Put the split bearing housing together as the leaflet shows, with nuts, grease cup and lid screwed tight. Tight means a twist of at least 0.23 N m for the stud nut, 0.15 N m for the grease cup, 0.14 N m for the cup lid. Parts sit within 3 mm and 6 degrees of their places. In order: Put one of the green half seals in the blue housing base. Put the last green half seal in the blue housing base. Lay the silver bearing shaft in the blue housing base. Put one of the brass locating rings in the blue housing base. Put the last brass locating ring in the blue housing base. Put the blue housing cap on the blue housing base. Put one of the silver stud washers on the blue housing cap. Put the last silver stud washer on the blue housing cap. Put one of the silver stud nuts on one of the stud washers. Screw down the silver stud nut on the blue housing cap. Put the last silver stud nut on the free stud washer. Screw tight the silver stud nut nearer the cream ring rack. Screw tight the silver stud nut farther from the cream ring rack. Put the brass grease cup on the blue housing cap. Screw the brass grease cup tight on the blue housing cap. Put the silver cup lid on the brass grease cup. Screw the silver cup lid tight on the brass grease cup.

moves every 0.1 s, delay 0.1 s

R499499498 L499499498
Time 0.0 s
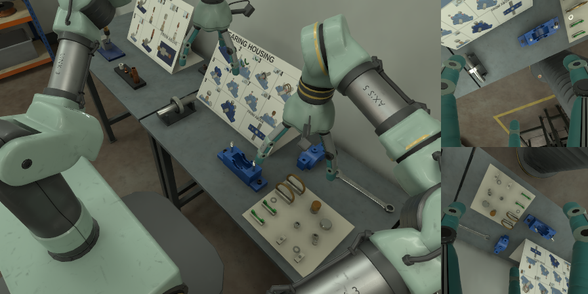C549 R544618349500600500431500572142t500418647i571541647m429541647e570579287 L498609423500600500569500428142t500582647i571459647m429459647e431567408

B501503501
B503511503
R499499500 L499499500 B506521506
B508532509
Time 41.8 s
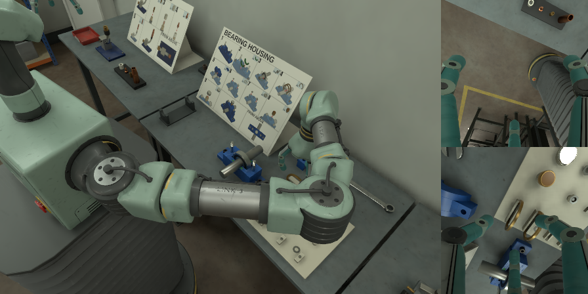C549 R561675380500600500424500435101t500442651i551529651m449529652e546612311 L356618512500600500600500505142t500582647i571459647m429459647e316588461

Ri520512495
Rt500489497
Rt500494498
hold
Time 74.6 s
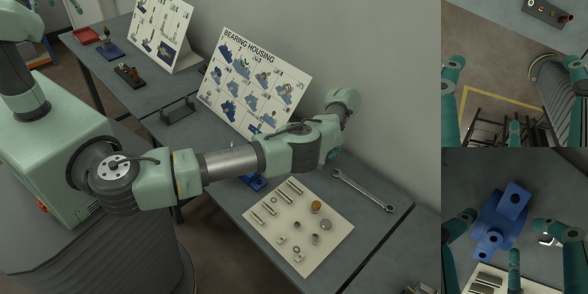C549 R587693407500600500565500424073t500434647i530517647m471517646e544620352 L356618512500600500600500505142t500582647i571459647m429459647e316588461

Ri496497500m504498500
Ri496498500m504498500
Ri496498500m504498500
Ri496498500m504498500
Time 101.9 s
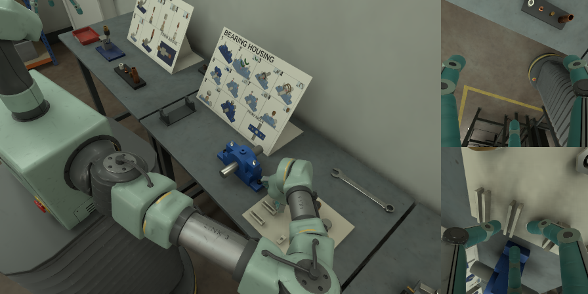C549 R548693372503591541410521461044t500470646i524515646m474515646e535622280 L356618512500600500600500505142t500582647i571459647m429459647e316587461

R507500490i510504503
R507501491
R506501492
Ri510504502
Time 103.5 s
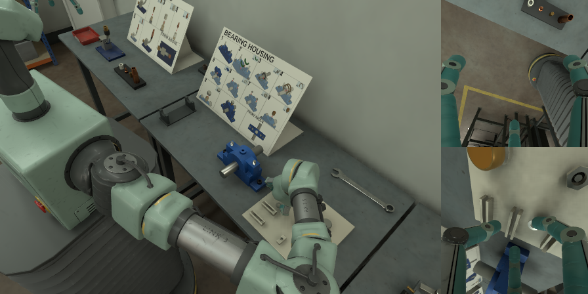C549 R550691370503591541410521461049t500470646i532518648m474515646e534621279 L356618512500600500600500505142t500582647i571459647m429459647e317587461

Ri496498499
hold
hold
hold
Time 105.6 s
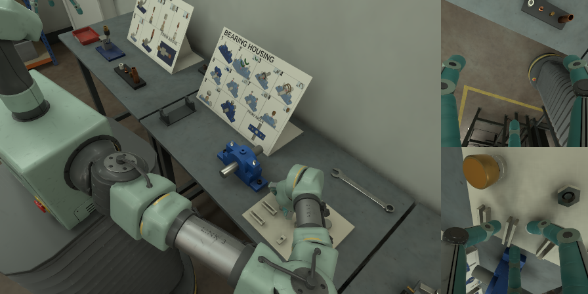C549 R553693366503591541410521461044t500469646i524515646m474515646e532620277 L356618512500600500600500505142t500582647i571459647m429459647e317587461

R505501492i509503502
R505500493
hold
Ri509503502
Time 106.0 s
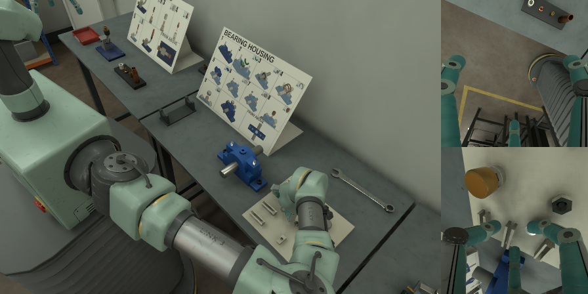C549 R554693365503591541410521461044t500469646i525515646m474515646e532620276 L356618512500600500600500505142t500582647i571459647m429459647e317587461

R501501498
Ri508503502
Ri505502502
hold
R499490499499501500500i504502502
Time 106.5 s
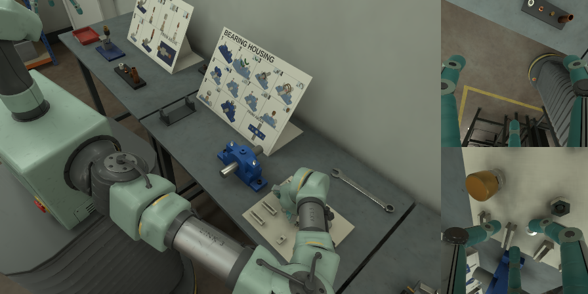C549 R555693364503591541410520461046t500469646i528515647m474515646e532620276 L356618512500600500600500505142t500582647i571459647m429459647e317587461

R499474500498501501500
R498464500493503502500
R496463498486505503500i497499499
R495471496481508504500i496498498
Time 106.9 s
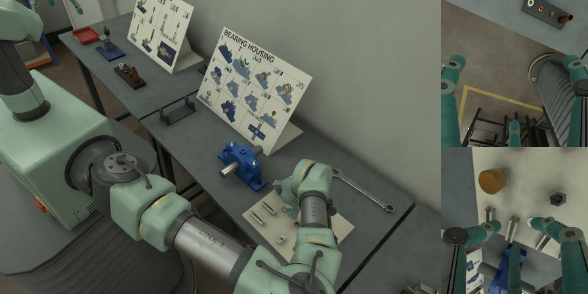C549 R555686364503593537409518462048t500469646i531517648m474515646e532619276 L356618512500600500600500505142t500582647i571459647m429459647e317587461

R494479495478509504500i496498498
R495486495477510504500
R494490496476510503500
R495493497481508502500i499500500
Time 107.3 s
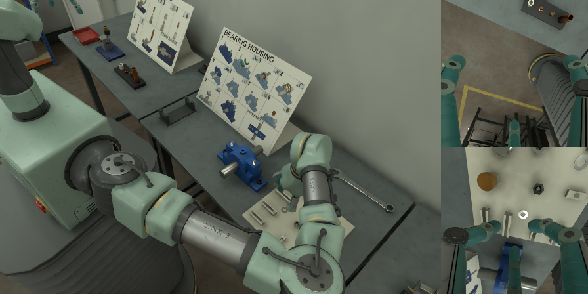C549 R553680362501599511405504469045t500469646i527515646m474515646e538620286 L356618512500600500600500505142t500582647i571459647m429459647e317587461

hold
hold
hold
hold
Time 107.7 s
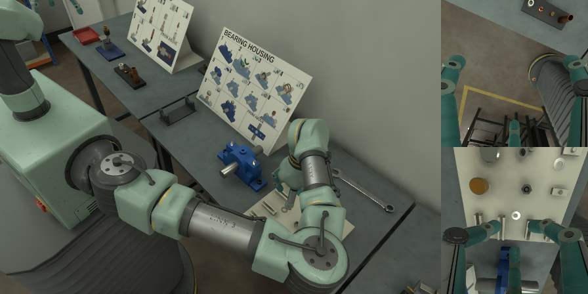C549 R552679361500600501404500473045t500469646i527515646m474515646e540621291 L356618512500600500600500505142t500582647i571459647m429459647e316588461

hold
hold
hold
R500500499
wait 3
Rt500499501i501500501m499500501
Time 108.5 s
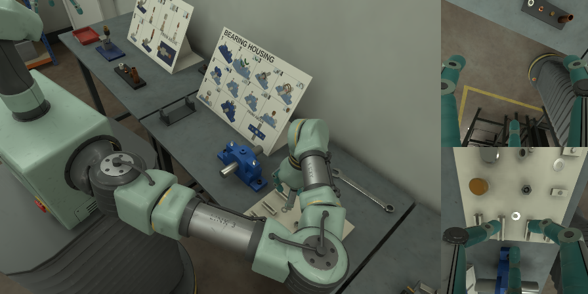C549 R552679361500600500404500473045t500469646i527515646m474515646e540621291 L356618512500600500600500505142t500582647i571459647m429459647e316588461

Rt500490503i509505503m491505503
Rt500473505i524514504m476514504
R499499499t500459502i532519502m467519502
Rt500461497i532519498m468518498
Ri524514495m476514495
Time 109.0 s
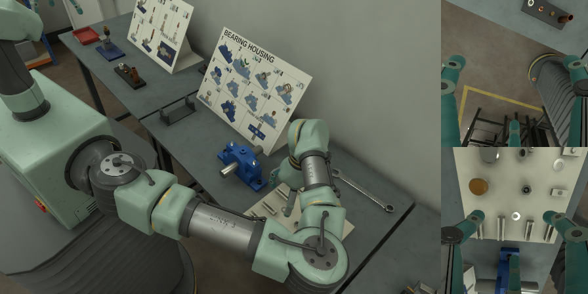C549 R552679361500600500404500473121t500429650i558533651m442534650e540621291 L356618512500600500600500505142t500582647i571459647m429459647e316588461

Rt500489496
Ri506503498
hold
Rt500507501i496497500m504497500
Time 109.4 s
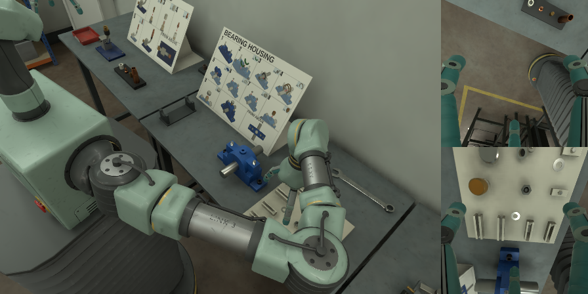C549 R552679361500600500404500473142t500418646i571541647m429541646e540621291 L356618512500600500600500505142t500582647i571459647m429459647e316588461

Rt500516500i490494500m511494500
Rt500513500i490495500m511494500
Rt500508499i491495499m510494499
Rt500504500i491495500m510494500
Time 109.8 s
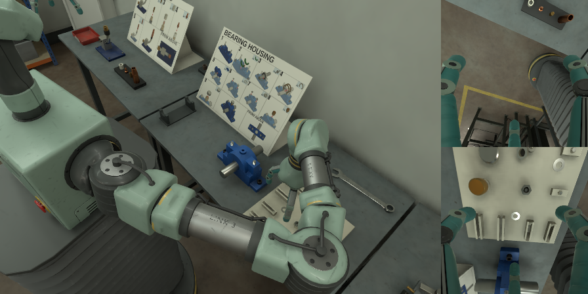C549 R552679361500600500404500473120t500433647i560534647m441534647e540621291 L356618512500600500600500505142t500582647i571459647m429459647e316588461

Rt500504500i490494500m510494500
Rt500504500i490494500m511494500
Rt500506500i490494500m511494500
Rt500508500i490494500m511494500
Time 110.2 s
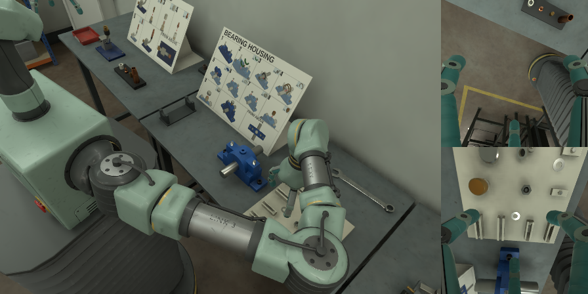C549 R552679361500600500404500473097t500439647i548527647m454527646e540621291 L356618512500600500600500505142t500582647i571459647m429459647e316588461

Rt500509500i490494499m511494496
Rt500509500i490494495m510494492
Rt500508500i490494491m511493487
Rt500508500i489494488m510494490
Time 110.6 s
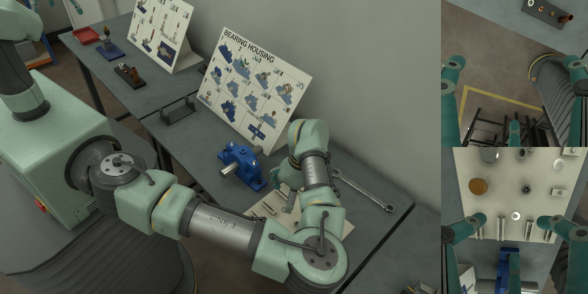C549 R552679361500600500404500473068t500450647i534520642m468518639e540621291 L356618512500600500600500505142t500582647i571459647m429459647e316588461

Rt500511494i490494491m510494494
Rt500512490i490495494m509495498
Rt500512488i492495498m505497499
Rt500512491i495497499m503498500
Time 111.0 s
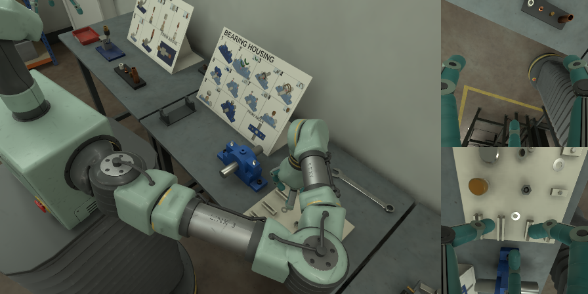C549 R552679361500600500404500473041t500465637i522513633m479512633e540621291 L356618512500600500600500505142t500582647i571459647m429459647e316588461

Rt500509495i497498500
Rt500507498
Rt500505500
Rt500494502i498499499m503499499
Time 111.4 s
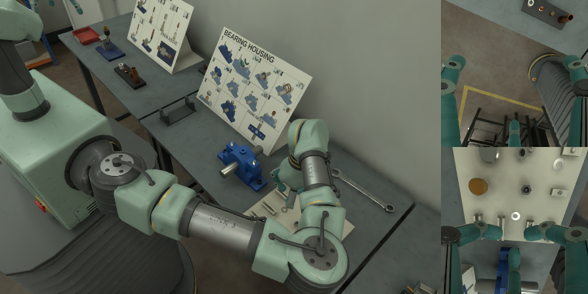C549 R552679361500600500404500473031t500475633i520511633m480511633e540621291 L356618512500600500600500505142t500582647i571459647m429459647e316588461

Rt500503500i499500500m501500500
R500503499i500501500
R499516498i501500500m499500500
R499530497i501500500
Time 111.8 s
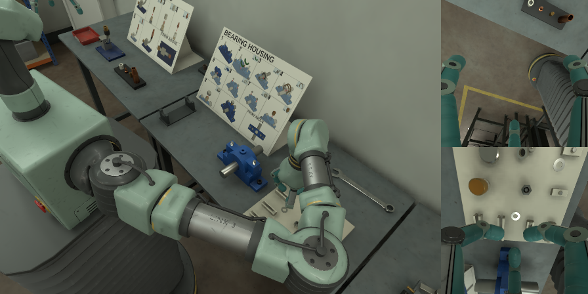C549 R552680361500600501404501473029t500477633i519511632m481511633e540621291 L356618512500600500600500505142t500582647i571459647m429459647e316588461

R498539497
R498541498
R498537499500500500500
R498532500
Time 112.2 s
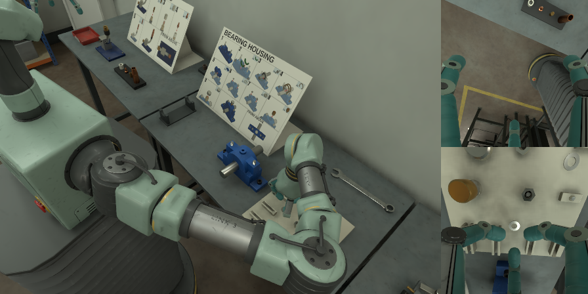C549 R552693361500600500404500473029t500478633i520511632m481511632e540624292 L356618512500600500600500505142t500582647i571459647m429459647e316588461

R499524500
R499516499
R500508499
hold
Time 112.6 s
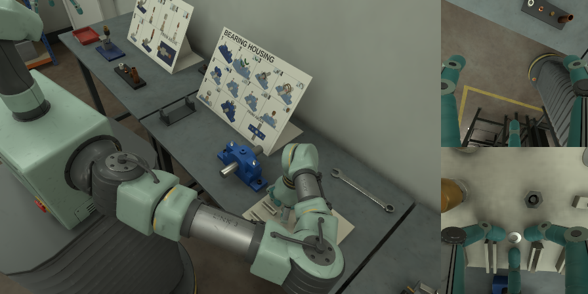C549 R552700361500600500404500473029t500478632i519511632m481511632e540626292 L356618512500600500600500505142t500582647i571459647m429459647e316588461

R499501499
Rt500499500
Ri500500501
Rt500500501
Rt500509501i493496501m507496501
R500500499t500501500i498500500m502500500
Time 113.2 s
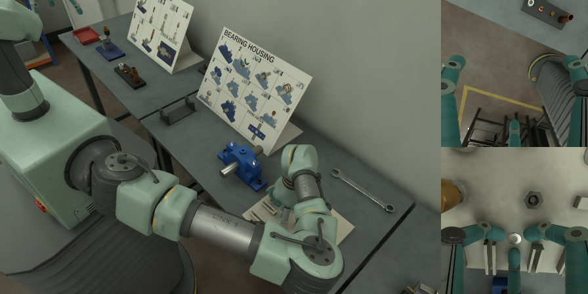C549 R551700361500600500404500473028t500478632i519511632m481511632e540626293 L356618512500600500600500505142t500582647i571459647m429459647e316588461

Rt500503499i496498498m505498498
R500500498t500502498i496498497m504498497
hold
Ri497498499m503498499
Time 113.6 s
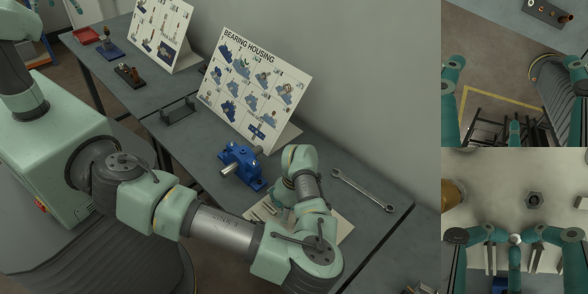C549 R552700361500600500404500473016t500484631i514508630m487508630e540626292 L356618512500600500600500505142t500582647i571459647m429459647e316588461

Rt500501500
Ri498499500
Rt500502500
Rm503499499
Ri497498499
Rt500502499m503498499
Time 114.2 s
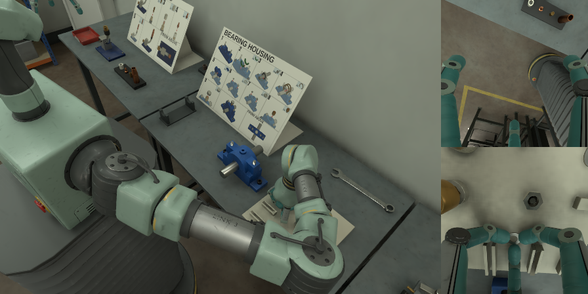C549 R552700361500600500404500473014t500484632i513508631m487507631e540626292 L356618512500600500600500505142t500582647i571459647m429459647e316588461

R499497499
R499490500
R499479499
R499465499
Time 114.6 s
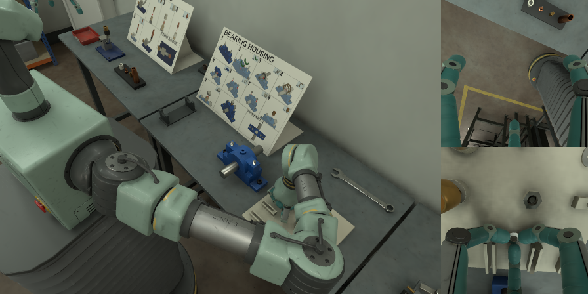C549 R551698361500600500404500473014t500484632i513507631m487507631e540626292 L356618512500600500600500505142t500582647i571459647m429459647e316588461

R499452498
R498442500500499500500
R496437503500496500500
R490438512500488501500
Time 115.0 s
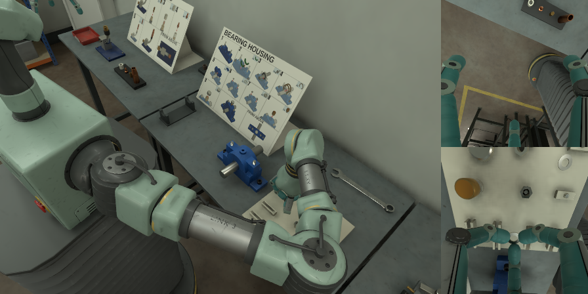C549 R551681361500600500404501472014t500484632i513507631m487507631e540622291 L356618512500600500600500505142t500582647i571459647m429459647e316587461

R482445522500479501500
R473460532500469500500
R467475538499463500500
R465488542499459500500
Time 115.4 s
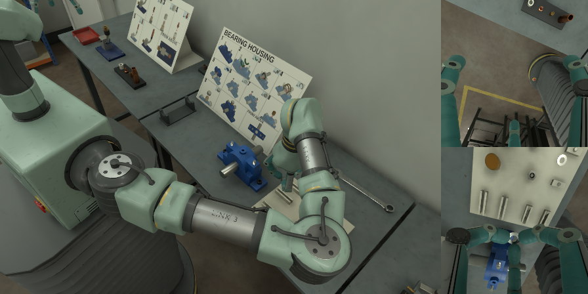C549 R544667369500600500416500446014t500484632i513507631m487507631e543618299 L356618512500600500600500505142t500582647i571459647m429459647e316587461

R465495545500457500500
R466500544500458500500
R467505540501461500500
R473512531500469501500
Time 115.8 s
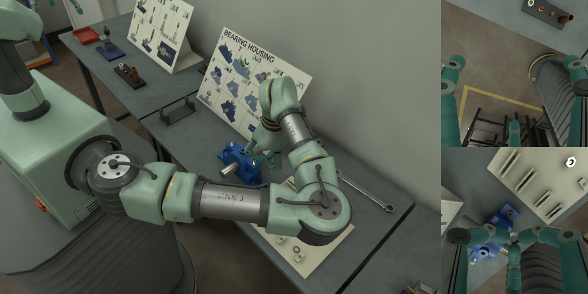C549 R535666382500600500444500417014t500484632i513507631m487507631e546618311 L356618512500600500600500505142t500582647i571459647m429459647e316587461

R481518521500477501500e503504527
R490520511
R496517504501494500500
R499511500
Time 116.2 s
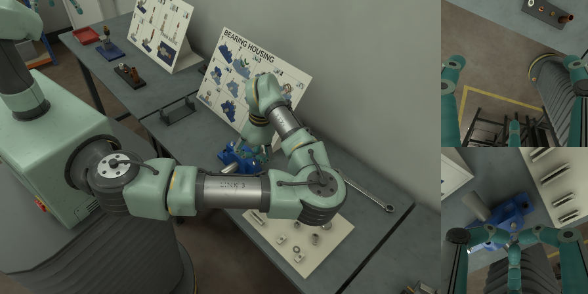C549 R528672389500600499467499406014t500484632i513507631m487507631e547619322 L356618512500600500600500505142t500582647i571459647m429459647e316588461

hold
hold
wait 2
R500500499
R500501498
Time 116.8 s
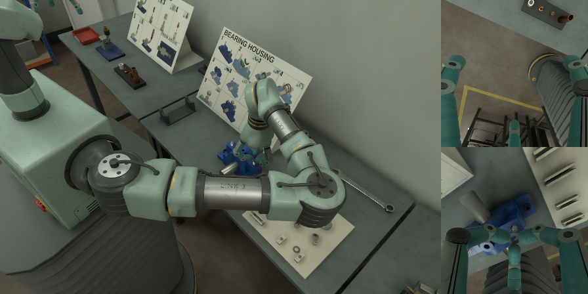C549 R528674389500600500467500406014t500484632i513507631m487507631e547620321 L356618512500600500600500505142t500582647i571459647m429459647e316588461

R501503497
R501504497
R500504497
R500504498
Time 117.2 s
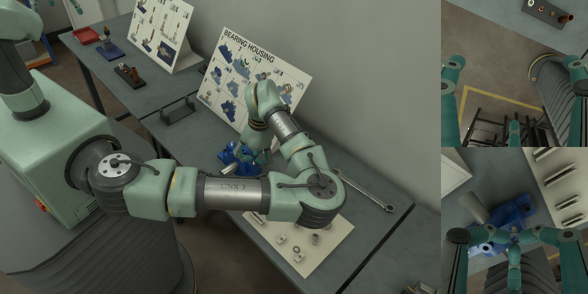C549 R529675389500600500467500406014t500484632i513507631m487507631e547621321 L356618512500600500600500505142t500582647i571459647m429459647e316588461

R500504498
R500504499
R500504499
R500504499
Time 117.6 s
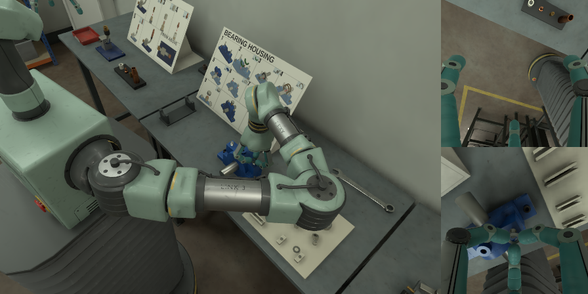C549 R529676389500600500467500406014t500484632i513507631m487507631e547621321 L356618512500600500600500505142t500582647i571459647m429459647e316588461

R500504499
R500499499
hold
hold
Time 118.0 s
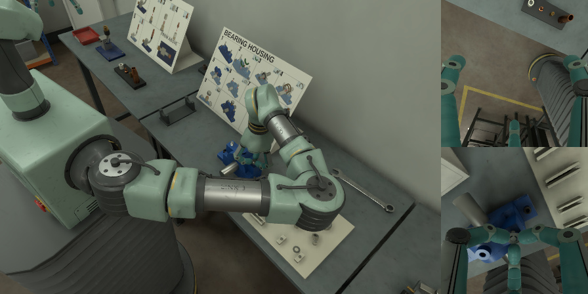C549 R529678389500600500467500406014t500484632i513507631m487507631e547622321 L356618512500600500600500505142t500582647i571459647m429459647e316588461

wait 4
R499499499
hold
R499500499t500502499i497498497m504499498
hold
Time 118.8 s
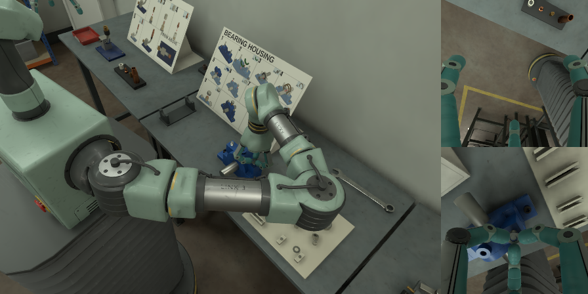C549 R529677389500600500467500406014t500484632i513507632m487507631e547622321 L356618512500600500600500505142t500582647i571459647m429459647e316588461

R499501499
hold
hold
R500501498
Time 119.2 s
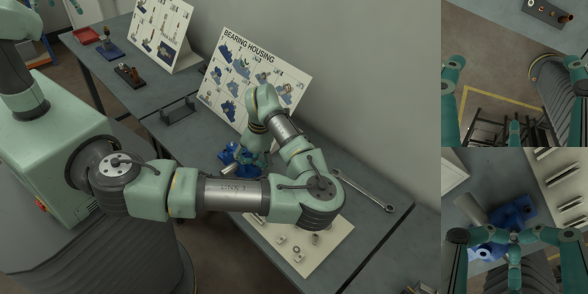C549 R529678389500600500467500406014t500484632i513507631m488507631e547622321 L356618512500600500600500505142t500582647i571459647m429459647e316588461

hold
hold
R500500499
hold
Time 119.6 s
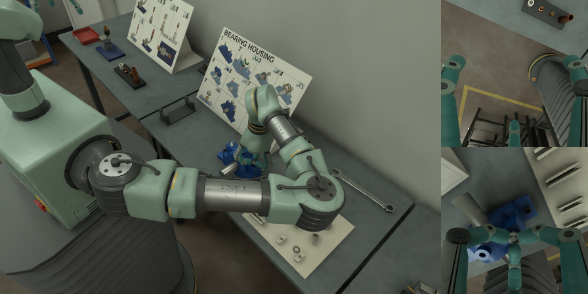C549 R529678389500600500467500406014t500484632i513507631m488507631e547622321 L356618512500600500600500505142t500582647i571459647m429459647e316588461

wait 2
R499500499
R499502499
R499503499
hold
R500501499
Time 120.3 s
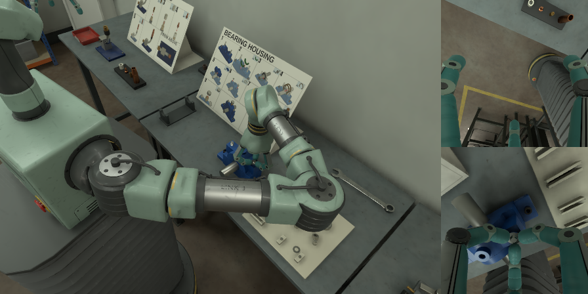C549 R529679389500600500467500406014t500484632i513507631m488507631e547623321 L356618512500600500600500505142t500582647i571459647m429459647e316588461

hold
Ri496499498m502498498
hold
hold
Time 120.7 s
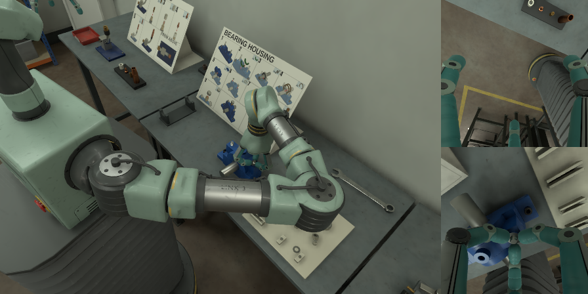C549 R529679389500600500467500406014t500484632i513507631m488507631e547623321 L356618512500600500600500505142t500582647i571459647m429459647e316588461

Rt500501499i498499499m502499499
Rt500501500i499500500m501500500
Rt500499500i501501500m499501500
Rt500497500i503501500m498502500
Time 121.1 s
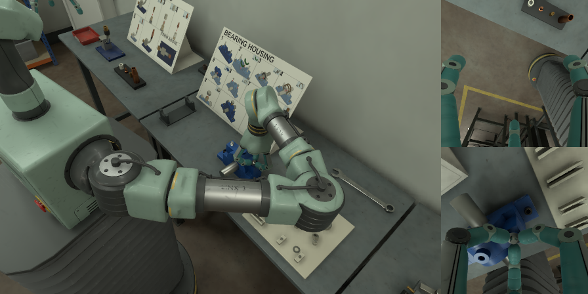C549 R529679389500600500467500406014t500484632i513507631m488507631e547623321 L356618512500600500600500505142t500582647i571459647m429459647e316588461

Rt500495500i504502500m496502500
Rt500495500i505503501m494503501
hold
hold
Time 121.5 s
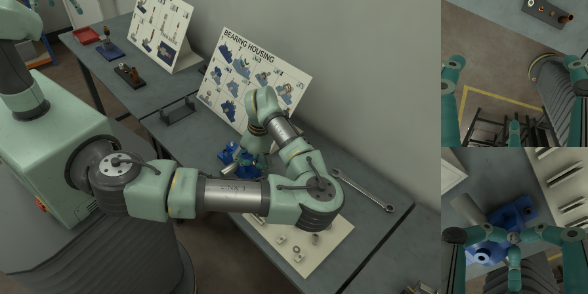C549 R529679389500600500467500406023t500480632i517509631m484509631e547623321 L356618512500600500600500505142t500582647i571459647m429459647e316588461

hold
Ri501501501
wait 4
R500499498
hold
hold
hold
R499480498t500497500i502501500m497502500
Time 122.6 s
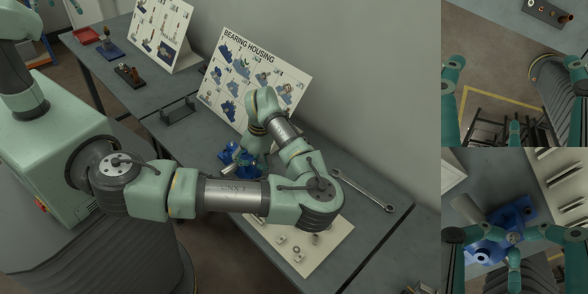C549 R529679389500600500467500406028t500478632i519511633m481511632e547623321 L356618512500600500600500505142t500582647i571459647m429459647e316588461

R501462494500498500500t500496500i503502500m496502500
R507451480500494500500i503502500
R515455463500489500500
R524470446500485500500
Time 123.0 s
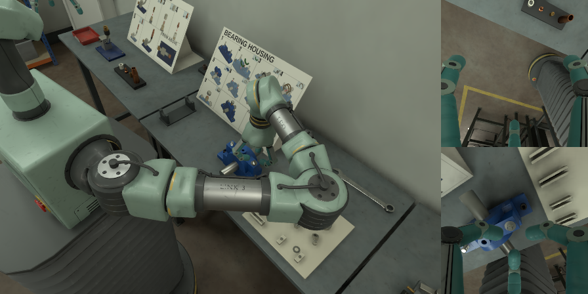C549 R531667385500600500472500404036t500474632i522513633m478513632e547616316 L356619512500600500600500505142t500582647i571459647m429459647e316587461

R530484436500481500500
R534494431500480500500
R536500431499479500500
R535506431499480500500
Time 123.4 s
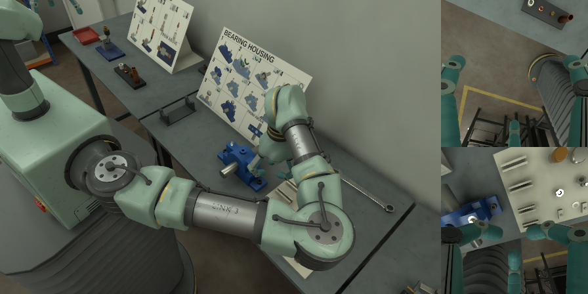C549 R541663364500600501492501400036t500474632i523513633m477513632e541615294 L356618512500600500600500505142t500582647i571459647m429459647e316588461

R533514433499481500500
R529523435500484500500
R525530440500487500500
R521533449500490500500
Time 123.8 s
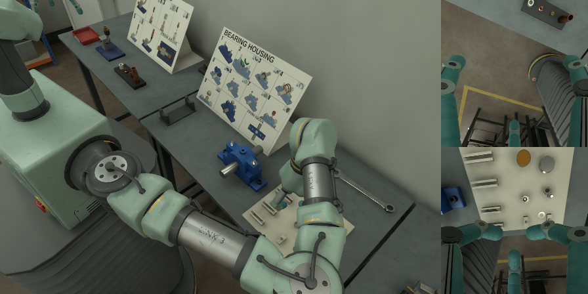C549 R551670344499600500511500401036t500474632i523513633m477513632e532617276 L356618512500600500600500505142t500582647i571459647m429459647e316587461

R518532459500493500500
R513526469500495499500
R509519478500497499500
R505511487
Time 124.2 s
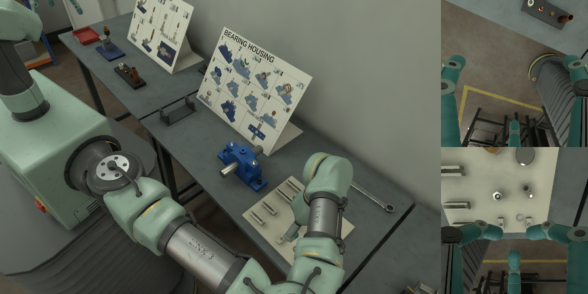C549 R556678333499600500517500402036t500474632i523513633m477513632e527618270 L356618512500600500600500505142t500582647i571459647m429459647e316587461

hold
R500501497
hold
hold
hold
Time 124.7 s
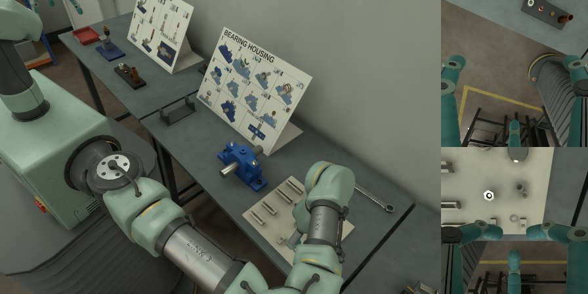C549 R557681331500600500518500402036t500474632i523513633m477513632e526618268 L356618512500600500600500505142t500582647i571459647m429459647e317587461

hold
hold
R499498500
hold
hold
R499499500
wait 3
R499513499
R499527499
R499538499
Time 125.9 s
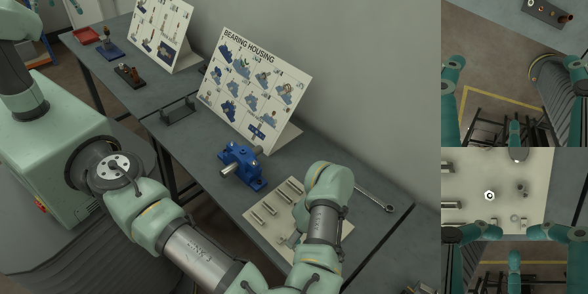C549 R557681331500600500518500402036t500474632i523513633m477513632e526618268 L356618512500600500600500505142t500582647i571459647m429459647e316587461

R499539499
R499535499500500500500
R499529499
R499521499
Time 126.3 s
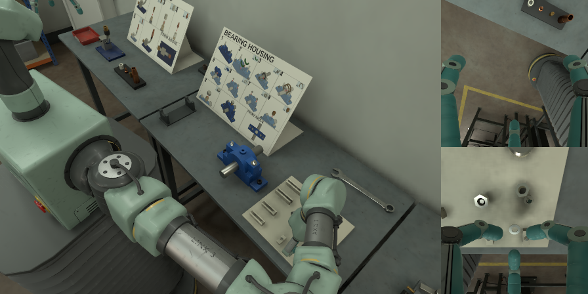C549 R557695331500600500518500402036t500474632i523513633m477513632e527619270 L356618512500600500600500505142t500582647i571459647m429459647e316587461

R499515499
R499509499
hold
hold
